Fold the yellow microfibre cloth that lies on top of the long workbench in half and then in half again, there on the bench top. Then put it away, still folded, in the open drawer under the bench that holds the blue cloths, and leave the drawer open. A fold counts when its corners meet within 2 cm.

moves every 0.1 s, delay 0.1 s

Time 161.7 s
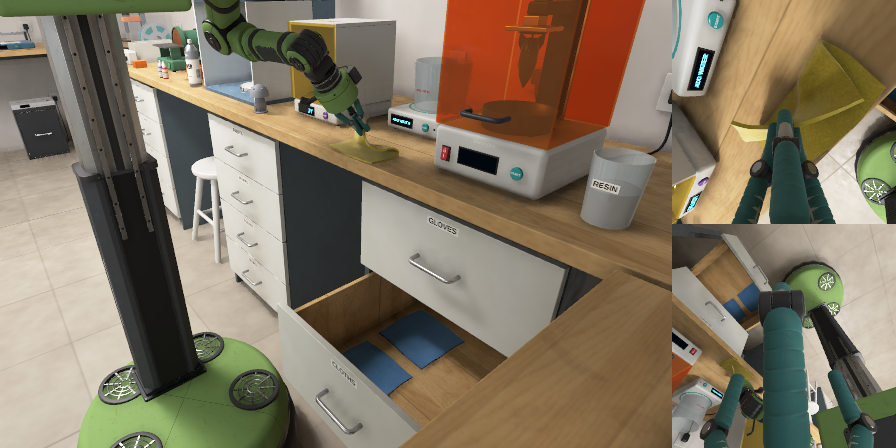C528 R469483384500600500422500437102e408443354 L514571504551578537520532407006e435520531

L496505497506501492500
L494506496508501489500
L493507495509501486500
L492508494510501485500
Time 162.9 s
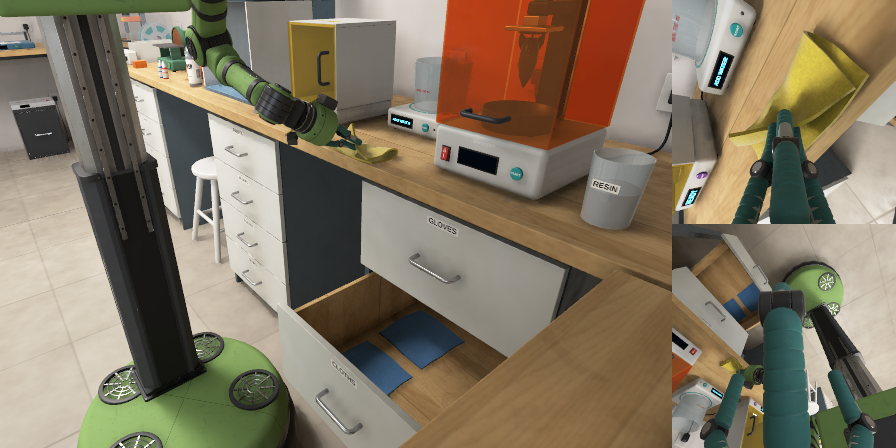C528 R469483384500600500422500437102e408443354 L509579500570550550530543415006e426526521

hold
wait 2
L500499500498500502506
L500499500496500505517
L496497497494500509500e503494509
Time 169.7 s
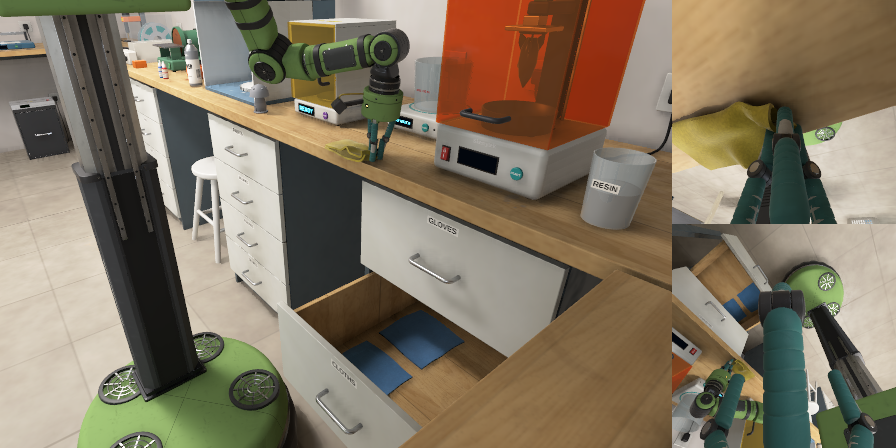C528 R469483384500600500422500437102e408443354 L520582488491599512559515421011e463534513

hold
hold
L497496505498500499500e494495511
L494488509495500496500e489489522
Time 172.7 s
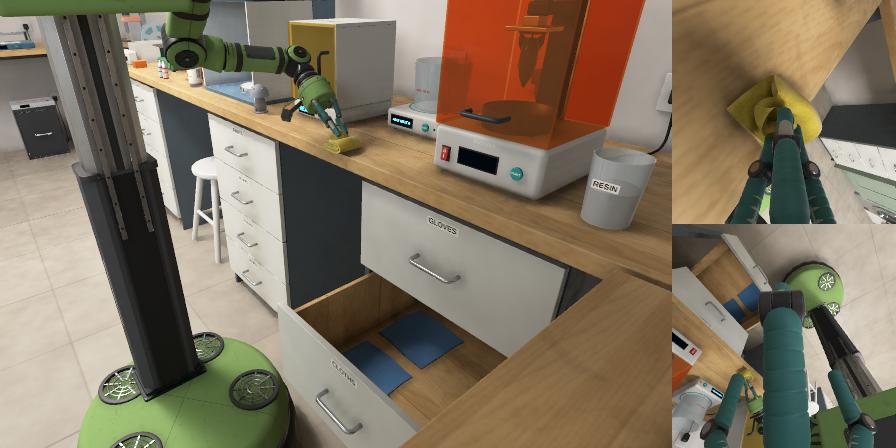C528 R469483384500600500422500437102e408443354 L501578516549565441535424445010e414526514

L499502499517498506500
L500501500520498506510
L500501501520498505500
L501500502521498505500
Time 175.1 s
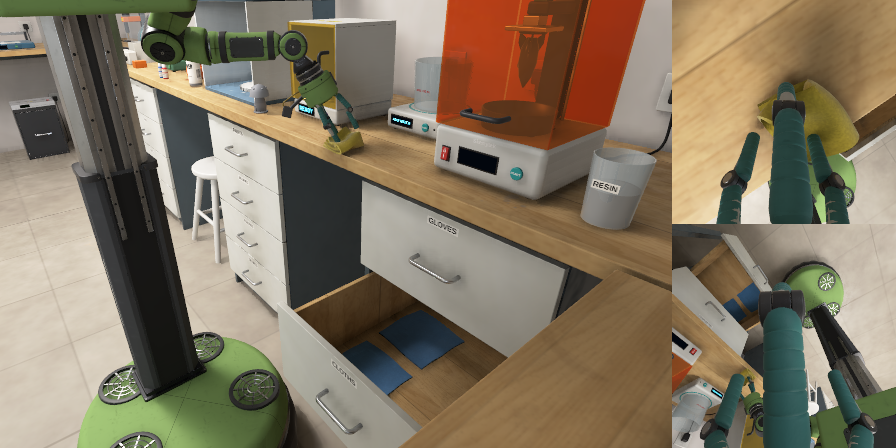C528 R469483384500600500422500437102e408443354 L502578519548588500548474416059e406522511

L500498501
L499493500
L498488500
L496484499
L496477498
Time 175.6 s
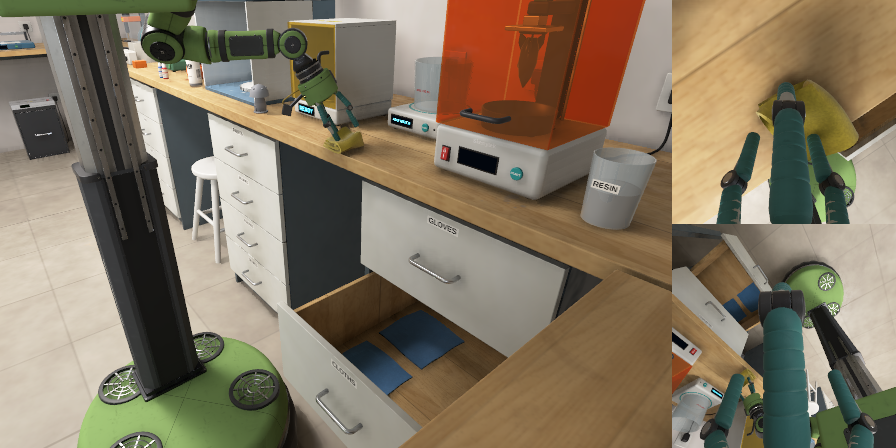C528 R469483384500600500422500437102e408443354 L502576519548588501548474416058e405522511

L496473496500499501506
L496477493499494503500
L496485491498489506512
L495494488498484509500
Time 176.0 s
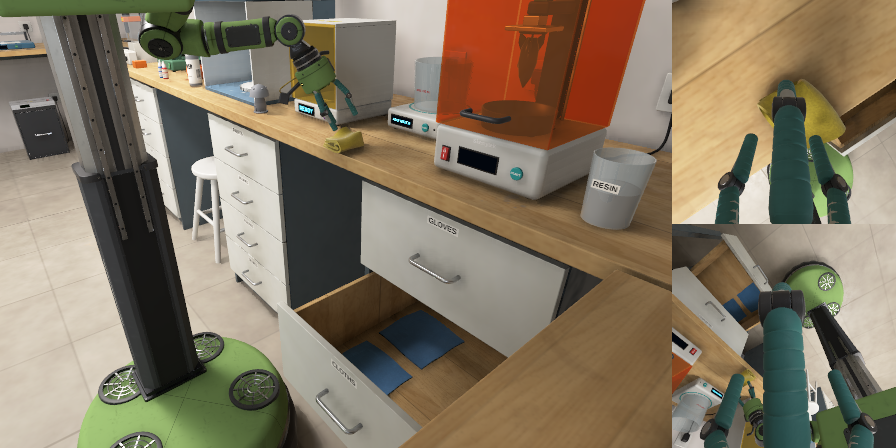C528 R469483384500600500422500437102e408443354 L501569518547588501549475417065e404520512

L495500485498481511507
L494502483497479512500
L493503482497478512507
L492503482497478512500
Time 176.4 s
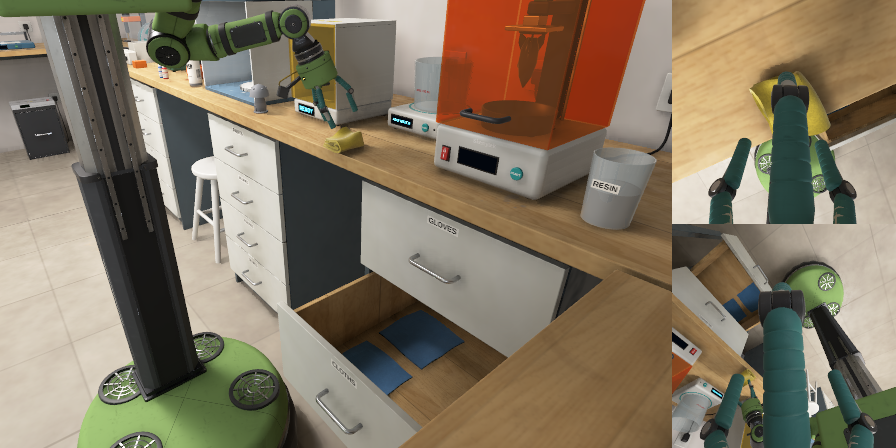C528 R469483384500600500422500437102e408443354 L499568514537593507566478428078e409525510

L492503482498478512505
L493503484498479511500
L494502485498482510500
L495502488498486508500
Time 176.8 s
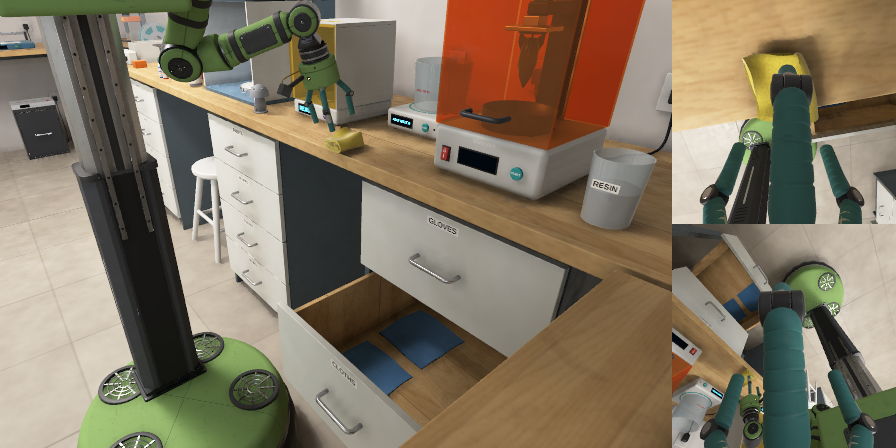C528 R469483384500600500422500437102e408443354 L497569508523597511584486447090e416532505

L496502491498490506500
L497501495499494504500
hold
hold
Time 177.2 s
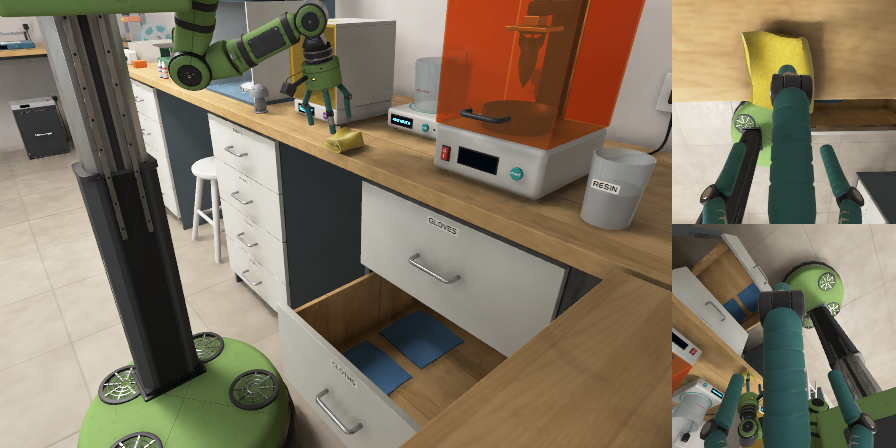C528 R469483384500600500422500437102e408443354 L495569505515598511591491459090e421535502

hold
hold
Le500496509
L501500500e500489524
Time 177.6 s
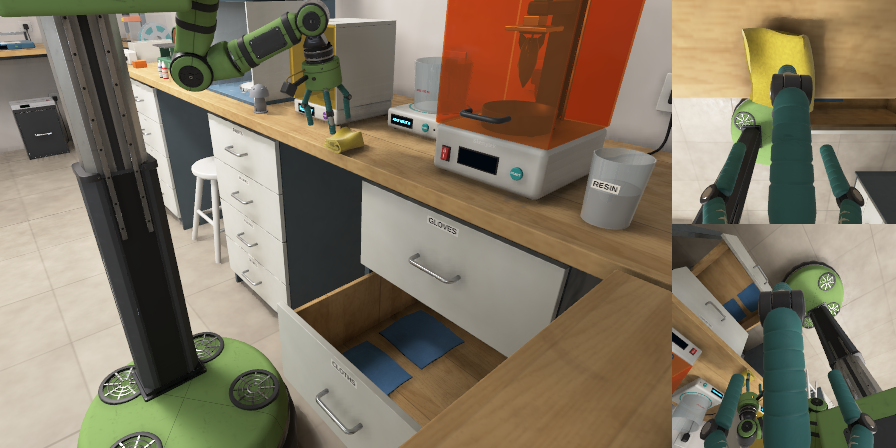C528 R469483384500600500422500437102e408443354 L495569505514598511591492460090e421536502

Le500481539
Le502474547
Le504470550
Le507467550
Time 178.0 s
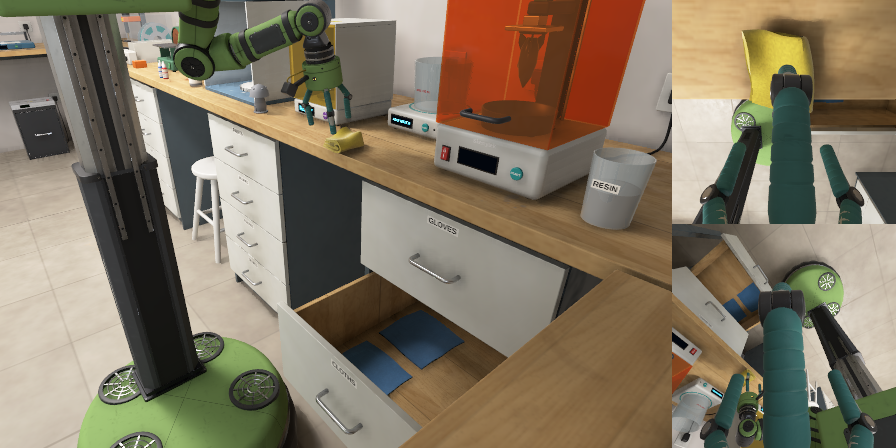C528 R469483384500600500422500437102e408443354 L496569505514598512591492460090e421531511

Le510465548
L498503500501499498500e506471536
L498507501502499496500
L497514502505497492500
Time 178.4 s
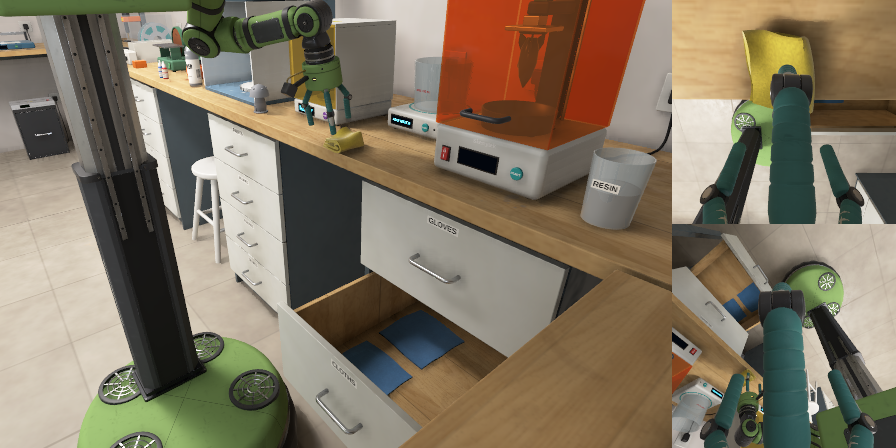C528 R469484384500600500422500437102e408443354 L495570505515598513591492460090e424521526

L497520504508497488500
L496523505510496486500
L496523505510496485500
L496521503508497488500
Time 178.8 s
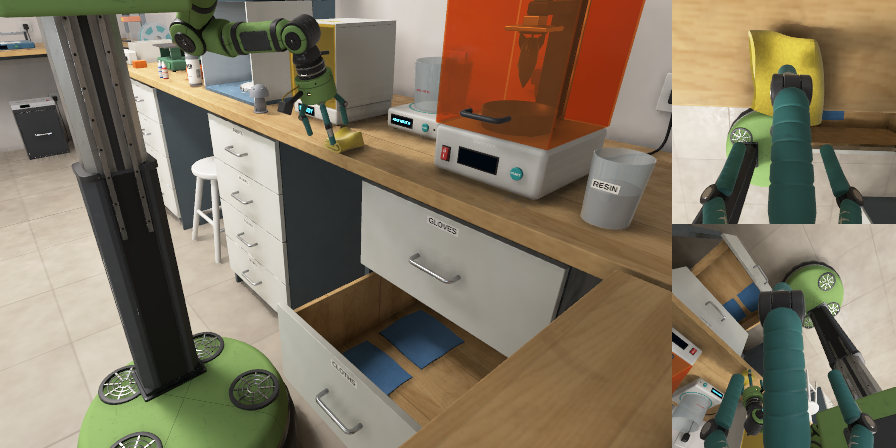C528 R469483384500600500422500437102e408443354 L494576507525594521591484462090e418520525

L497519502506498492500
L498518500503499495500
L499517500
L500518500e499502496
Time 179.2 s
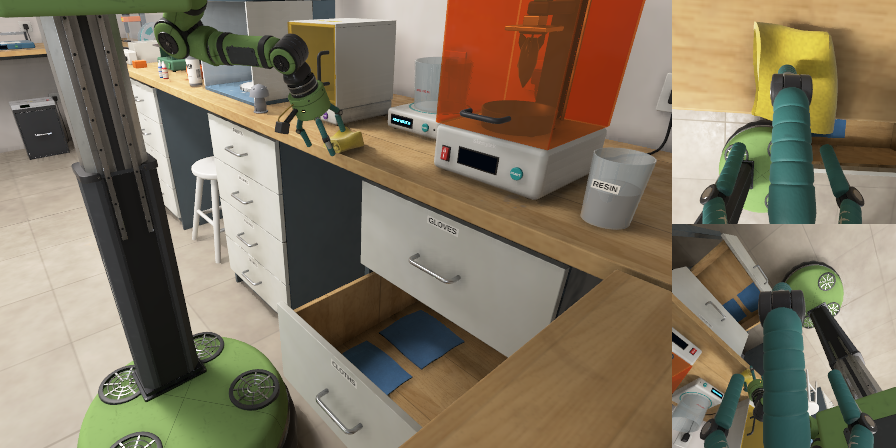C528 R469483384500600500422500437102e408443354 L494582507533590528591478463090e411521519

L500517500e502502498
L500515501502500498500
L500511501505500495500
L499509500508500491500e489502488
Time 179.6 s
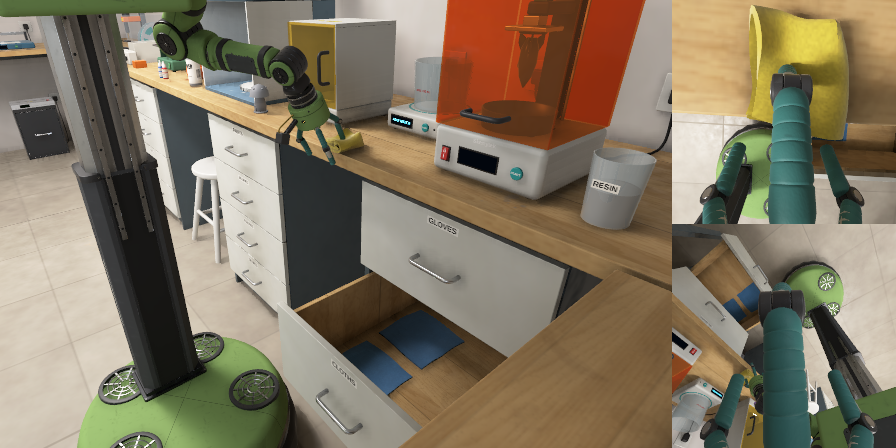C528 R469483384500600500422500437102e408443354 L494587507534589529590477463090e411521518

L498509499511500487500e485502483
L497509498513500485500e484501482
L496509497514500483500e486501482
L496508497514500482500e490502485
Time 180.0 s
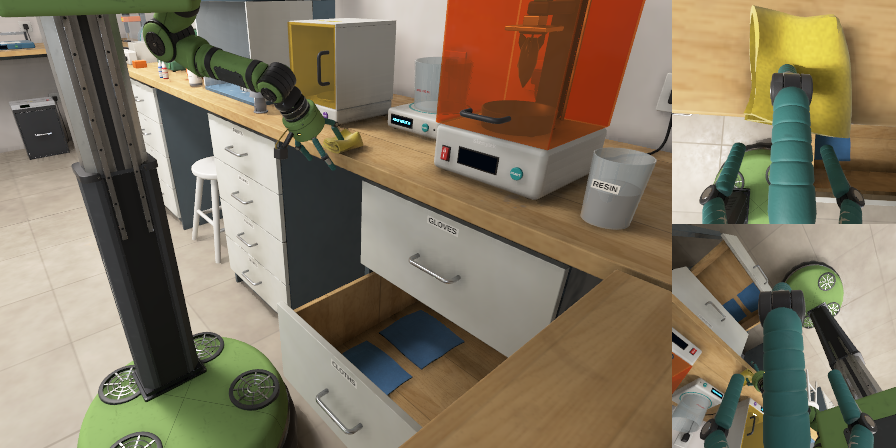C528 R469483384500600500422500437102e408443354 L493589507546580540587470460091e407522513

L496508497514500482497e495504488
L497507498515500482500e500506491
L499505498515500482492e506508494
L501504500515500482500e509510494
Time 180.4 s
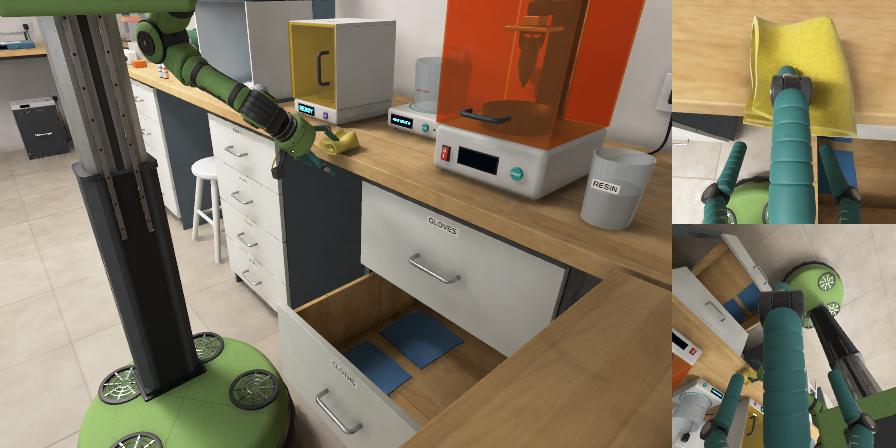C528 R469483384500600500422500437102e408443354 L492591507559562552580461455086e405523509

L502503501514500482500
L502501501511501485500
hold
L500500500503500496500
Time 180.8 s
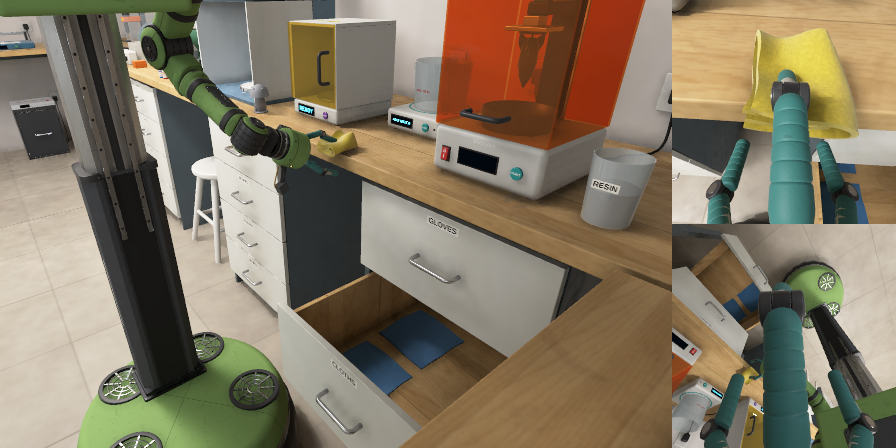C528 R469483384500600500422500437102e408443354 L493592507569541559572455448082e408526506

hold
hold
hold
L501497501502500498485e503501503
L502493501503500496469e505501505
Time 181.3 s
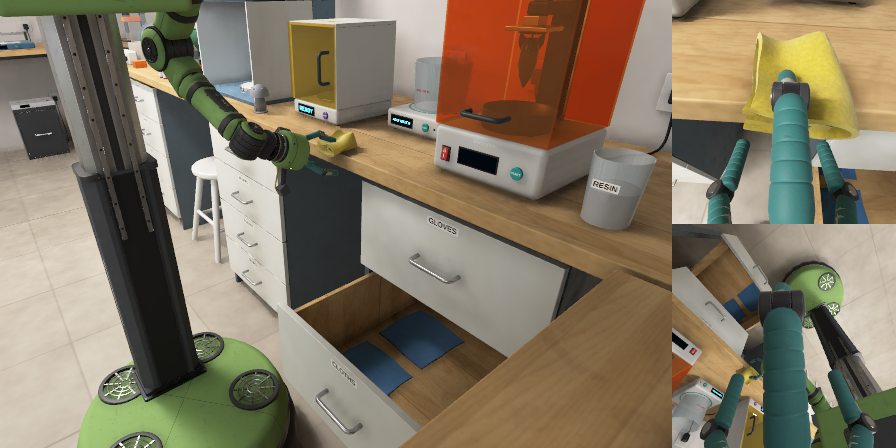C528 R469483384500600500422500437102e408443354 L493592507570539560571454447082e408527505

L502490501
L501490501502500498474
L500493501
L499493501500500501488
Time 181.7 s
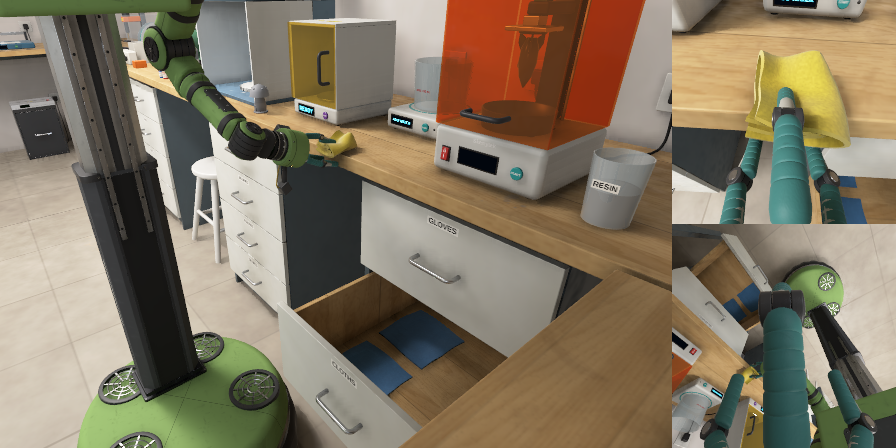C528 R469483384500600500422500437102e408443354 L494588507571534561569453445043e409527507

L499494500499500501500
L499494501498500502490
L499495500
L498496501498500503500
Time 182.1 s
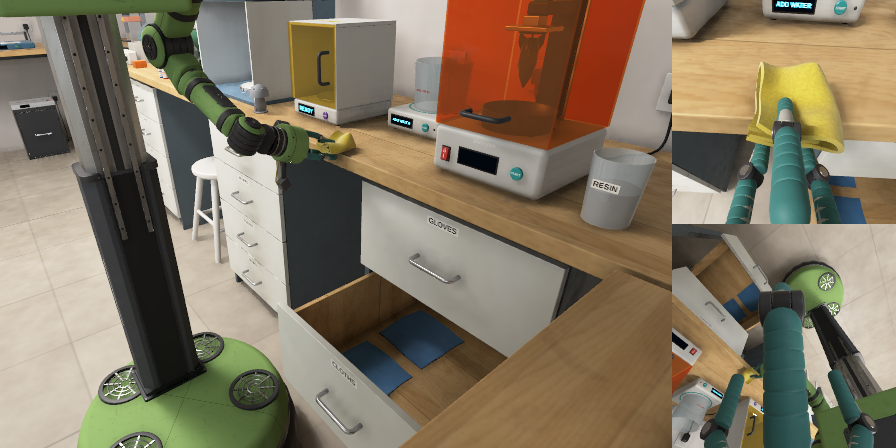C528 R469483384500600500422500437102e408443354 L493586507571534561569453445026e408526507

L499498500498500502497
hold
hold
hold
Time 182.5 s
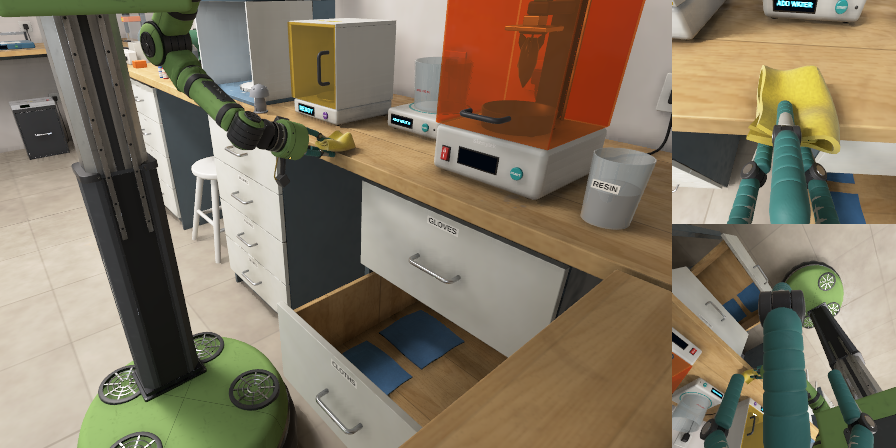C528 R469483384500600500422500437102e408443354 L493585507571537560570454446023e407525508

L497494497498500503497
L495488493497500505500
L496485487496504507500
L500487483496509507500
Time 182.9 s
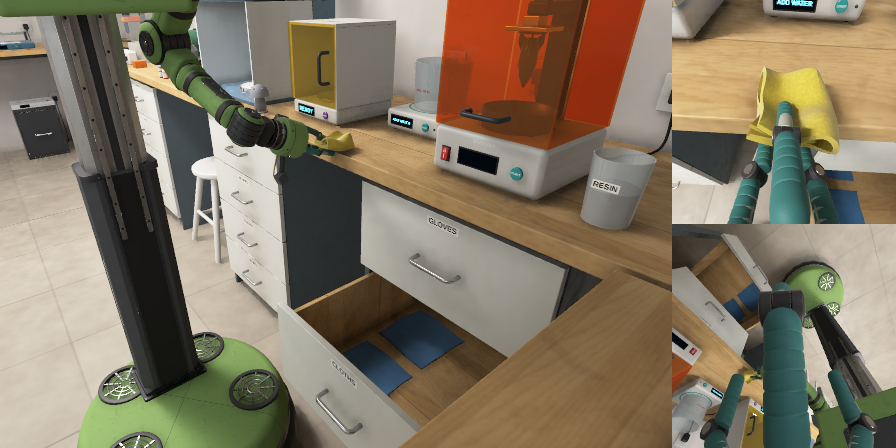C528 R469483384500600500422500437102e408443354 L492583507570540560571454447022e405524508

L505489477496515507500
L509491473496519507500
L511492469496521508500e510489525
L512493466496522508500
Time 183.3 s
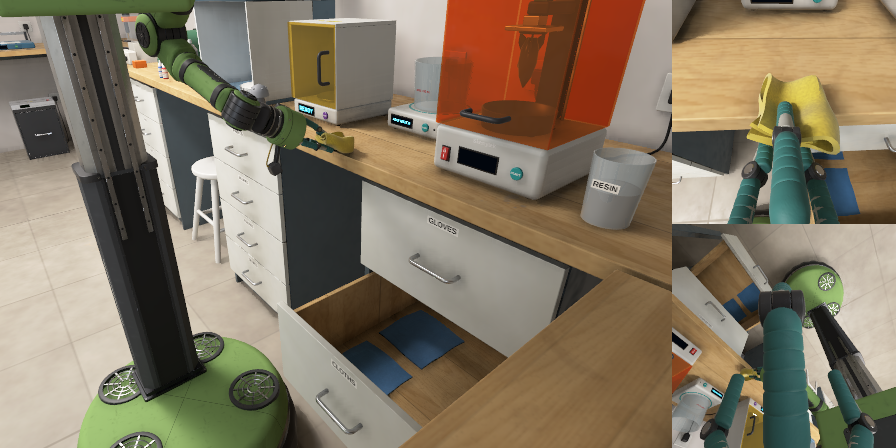C528 R469483384500600500422500437102e408443354 L493580500573548549568457440021e404520512

L513495466496523508500
L513497465496523508500
L514500462497524507500
L516503458498524506500e532504520
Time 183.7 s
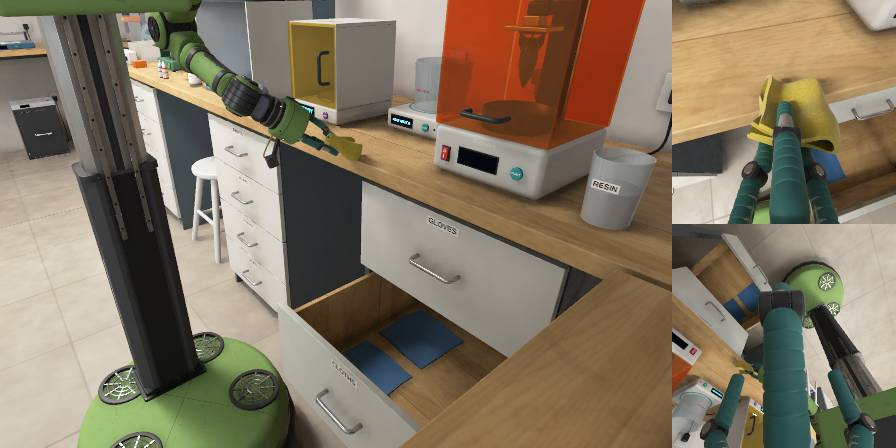C528 R469483384500600500422500437102e408443354 L497578491578555531557459429021e409517520

L518508454499525505500e538509515
L520512453500525504500e543513512
L521515452500525504500e545514508
L521517452500525503500e548514506
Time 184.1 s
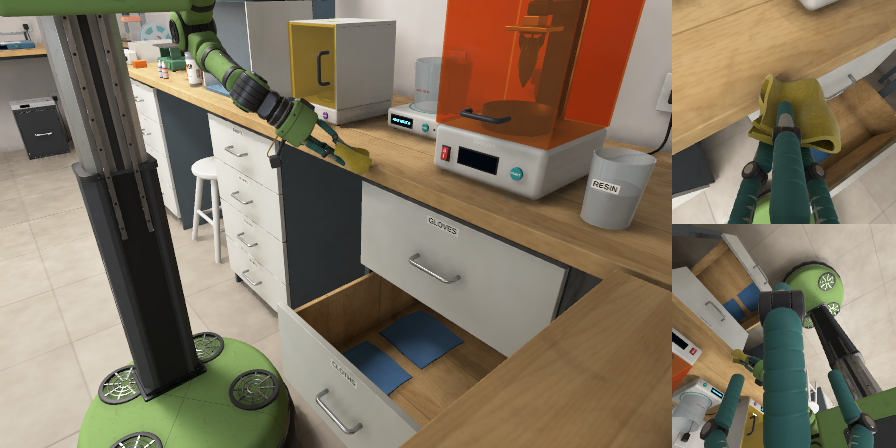C528 R469483384500600500422500437102e408443354 L503580476579561507537461416021e419520525

L521517453500525503500e551513504
L521517453500525503500e554512503
L521517454500525503500e556509501
L521517454501525504500
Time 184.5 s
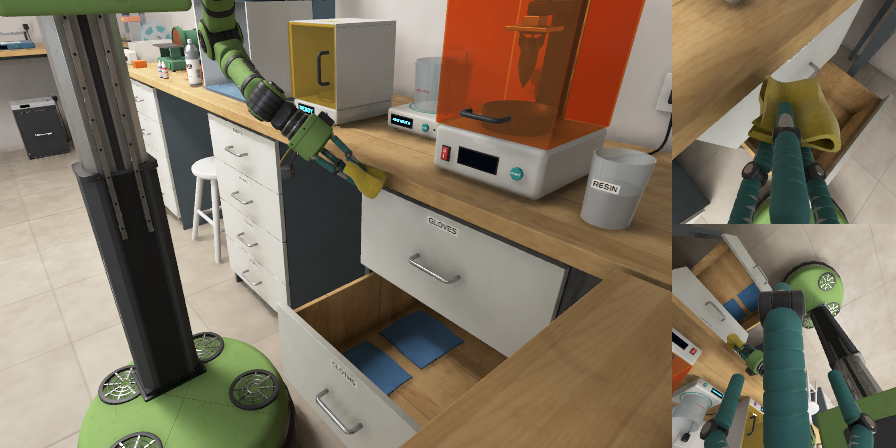C528 R469483384500600500422500437102e408443354 L509584463577563489518462409021e434524527

L520517455501525504500
L521517456501525504500
L523518454501522503500
L527520451501520503500e561506475
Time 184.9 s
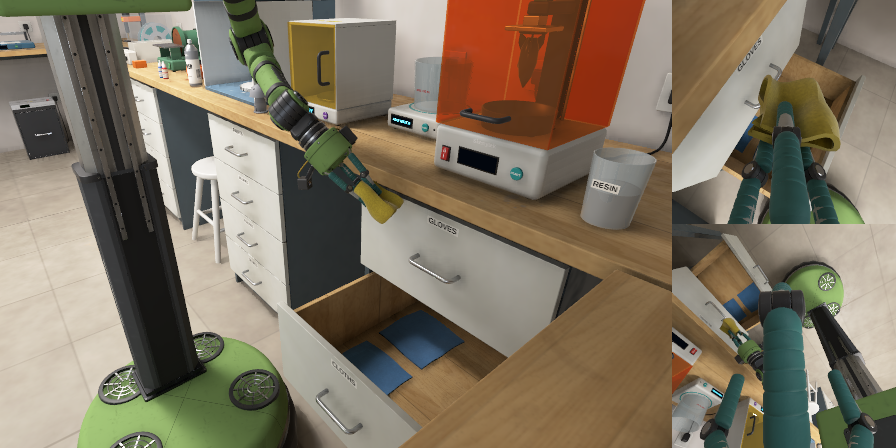C528 R469483384500600500422500437102e408443354 L516591447567566467491463408021e452526526

L530523446501518503500e560509465
L533525444502517503500e559508458
L535526444502516503500e555507452
L535525445502515503500e552503448
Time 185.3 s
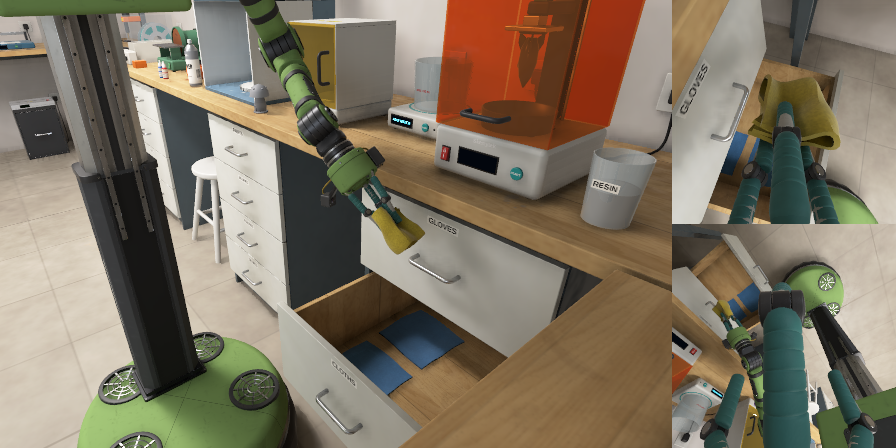C528 R469483384500600500422500437102e408443354 L525598431557568455473463411021e470529516

L534524448502514503500e547500447
L531521453502513503500
L525516463502511502500
L518511473502508501500
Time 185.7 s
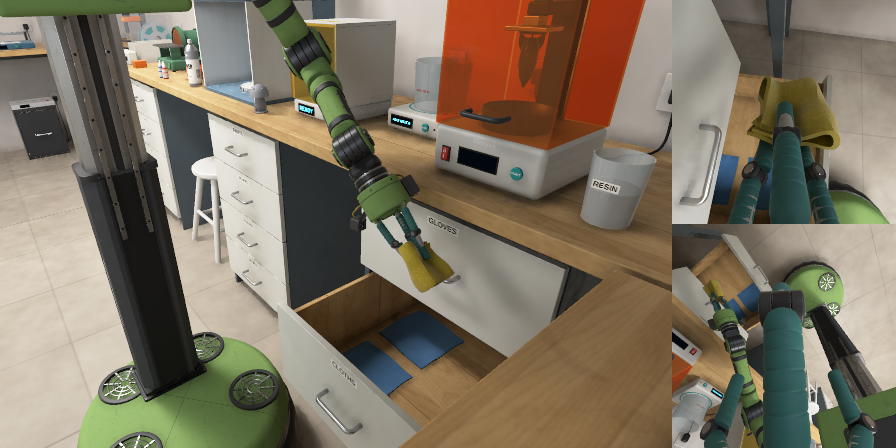C528 R469483384500600500422500437102e408443354 L536606415548571448461464415021e485531500

L510507485
hold
hold
L500500499
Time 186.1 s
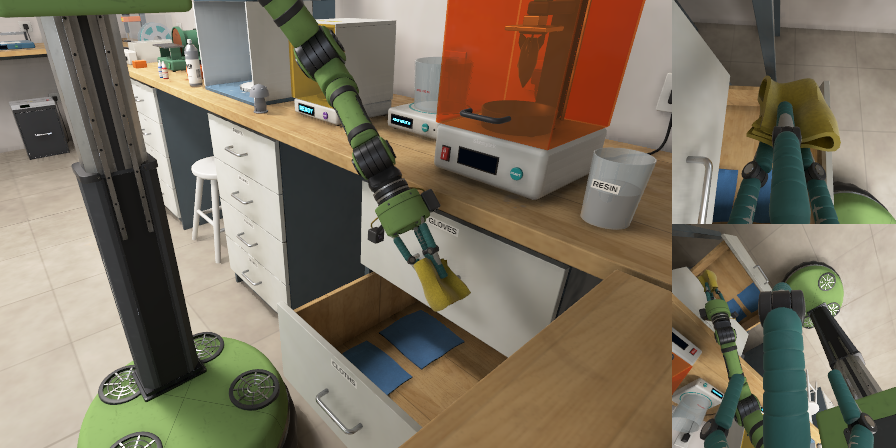C528 R469483384500600500422500437102e408443354 L541609408544572446456465417021e491529492

hold
hold
hold
Le494504500
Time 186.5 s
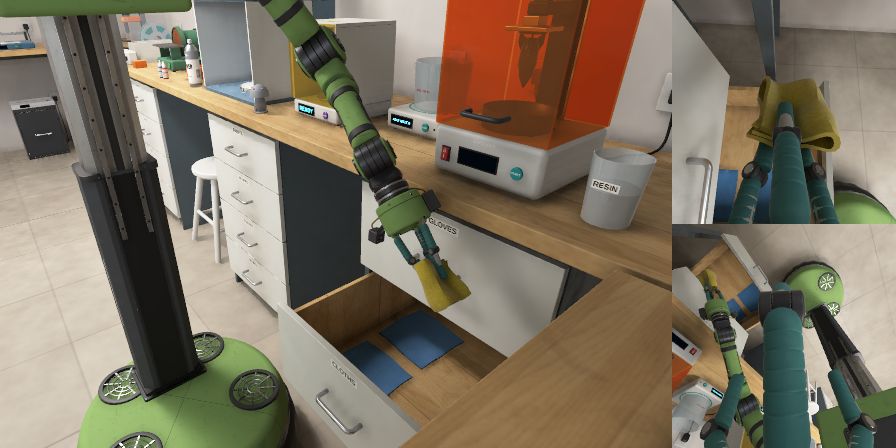C528 R469483384500600500422500437102e408443354 L541609408544572446455465418021e491529492

Le487509500
Le480513499
Le476515498
Le474516496
